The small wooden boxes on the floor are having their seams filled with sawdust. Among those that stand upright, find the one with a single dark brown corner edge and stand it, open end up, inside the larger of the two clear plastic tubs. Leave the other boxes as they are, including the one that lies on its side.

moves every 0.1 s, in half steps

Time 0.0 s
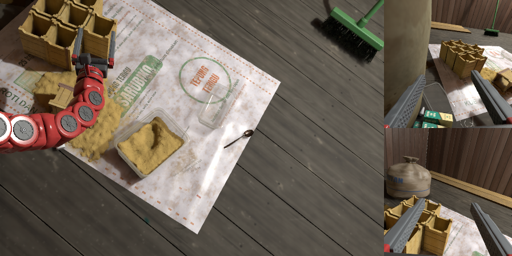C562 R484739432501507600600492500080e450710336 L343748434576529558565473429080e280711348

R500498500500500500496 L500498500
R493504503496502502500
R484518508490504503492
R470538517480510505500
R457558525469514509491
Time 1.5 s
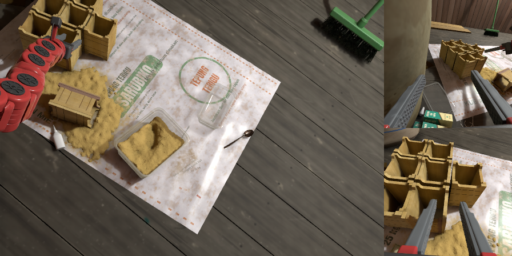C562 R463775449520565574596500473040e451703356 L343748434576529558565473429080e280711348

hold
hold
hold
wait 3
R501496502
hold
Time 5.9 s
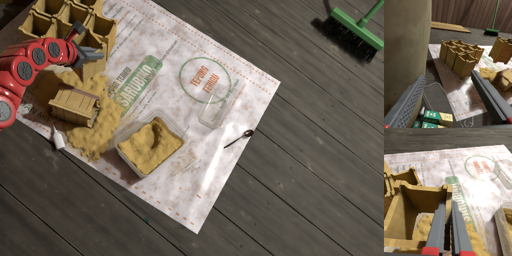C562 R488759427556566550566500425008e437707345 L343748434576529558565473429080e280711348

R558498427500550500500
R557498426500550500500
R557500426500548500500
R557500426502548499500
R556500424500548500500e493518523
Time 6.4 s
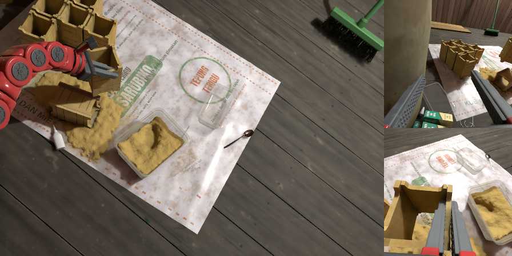C562 R500760412569566529539500408008e433711347 L342748434576529558565473429080e280711348

R555500425500550500500
R553500426500550500500
R553502426500548500500
R551500426502548499500
R551502426502548499500
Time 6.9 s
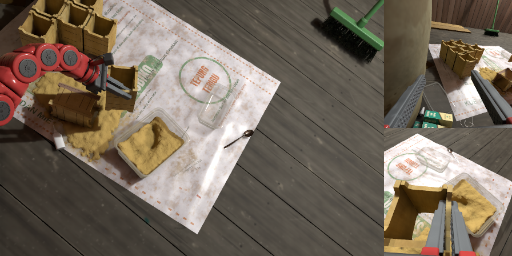C562 R512761396575566502504500400008e434714353 L342748434576529558565473429080e280711348

R550502425500548500500
R548504425500548500500e527504542
R549502427500548500500e533502546
R547504426500548500500
R547504428502548499500
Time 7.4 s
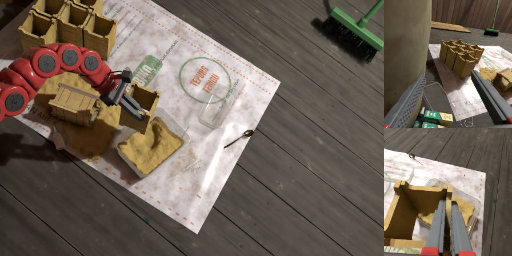C562 R524762378570566473465500407008e441715362 L343748434576529558565473429080e280711348

R545506427502548499500
R540504436502544499500
R534504446500536500500
R523500464502524499500
hold
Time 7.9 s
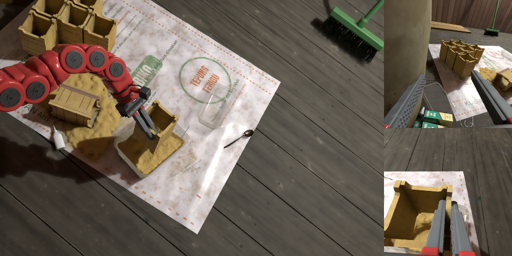C562 R532764366559566454439499421008e451713370 L343748434576529558565473429080e280711348

hold
R501496497500502500500
hold
hold
R500506500
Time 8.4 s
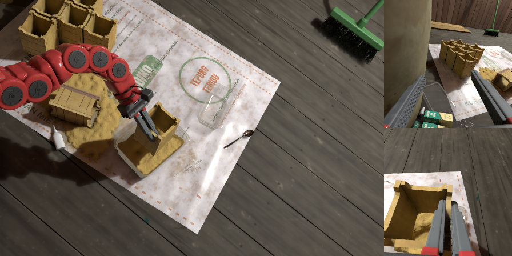C562 R533764364558566452436500423008e452712370 L343748434576529558565473429080e280711348

R503520501
R503546501
R504570503
R501580502502500499500
R497574504
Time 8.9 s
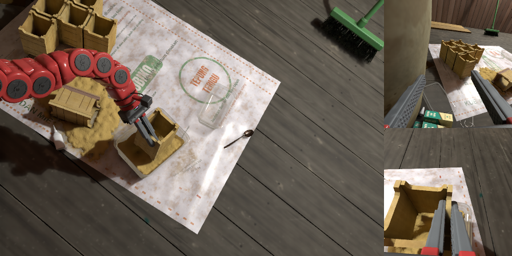C562 R534776364557566451436499423008e453715375 L343748434576529558565473429080e280711348

R495560504
R498550505
R498546501
R498540501
R497528504
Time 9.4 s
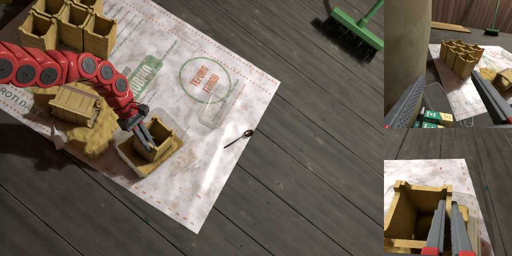C562 R534788364558566452436500423008e455715383 L343748434576529558565473429080e280711348

hold
hold
hold
hold
R499500498
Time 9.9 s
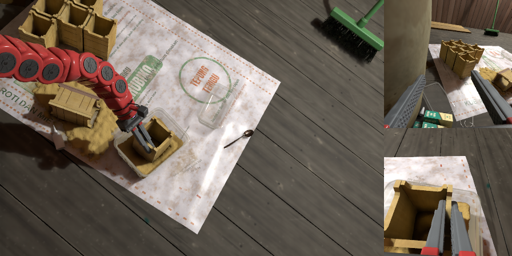C562 R533790365558566452436500423008e456714385 L343748434576529558565473429080e280711348

R499500498500500500532
hold
hold
R500498500
hold
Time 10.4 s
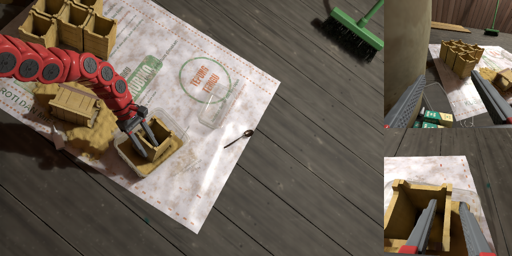C562 R533790365558566452436500423040e456714385 L343748434576529558565473429080e280711348

hold
R500494500
R495486503
R486472507500498500500
R476450518
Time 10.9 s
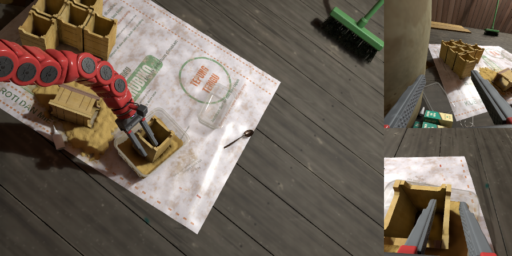C562 R532788365558566452436500423040e454716382 L343748434576529558565473429080e280711348

R464432526500498500512
R456416537
R449412542500500500533
R448414543
R453424541498500501523
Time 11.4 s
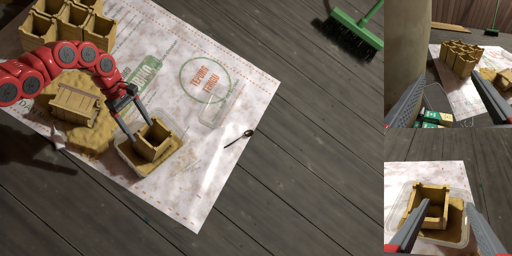C562 R523771373558567453437501422071e446715373 L343748434576529558565473429080e280711348

R463442529
R476462520
R487480511
R495490507500502500500
hold
